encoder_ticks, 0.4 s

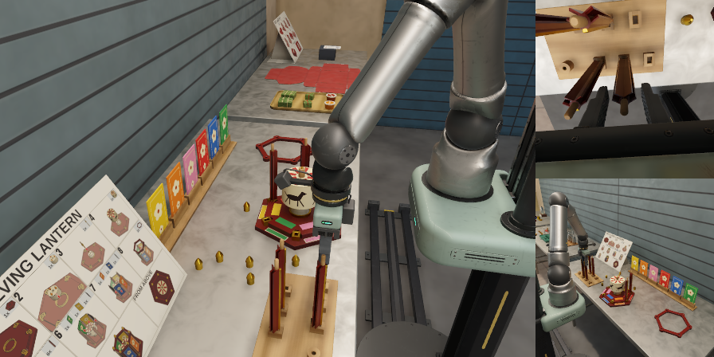R joints -60 24 -15 119 10 38 38, 338 321 993, 0 0 -100, 1 -100 0, 40. Torso joints 595. Base. Camera 322 930 1514, 18 -84 -52, -98 -21 0
1370,2326,1881,3396,2156,2482,2483,40,595,0,0,2048

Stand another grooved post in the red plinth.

1369,2320,1880,3395,2154,2489,2485,0,595,0,0,2048
